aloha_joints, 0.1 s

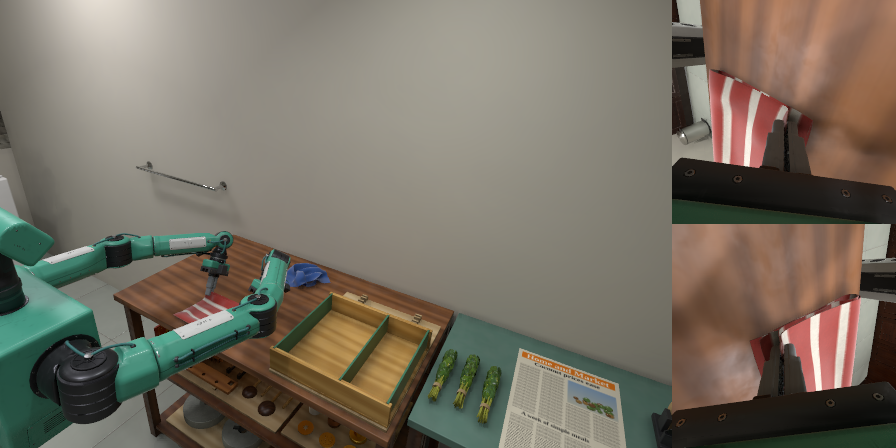R joints 85 16 -92 49 -65 108 -52, 665 -131 29, -57 14 -81, -82 0 57, 3. L joints 83 11 -88 44 -69 109 -50, 671 88 28, -56 -14 -81, 82 0 -57, 3. Torso joints 538. Base. Camera -189 -933 912, 80 44 -41, 50 -86 5
[1.451, 0.187, -1.531, 0.768, -1.196, 1.904, -0.879, 0.02, 1.480, 0.285, -1.605, 0.859, -1.139, 1.886, -0.902, 0.02, 0.538, 0.000, 0.000, 0.000]

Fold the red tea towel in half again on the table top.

[1.451, 0.191, -1.530, 0.776, -1.194, 1.904, -0.875, 0.16, 1.479, 0.288, -1.605, 0.865, -1.138, 1.885, -0.898, 0.15, 0.538, 0.000, 0.000, 0.000]
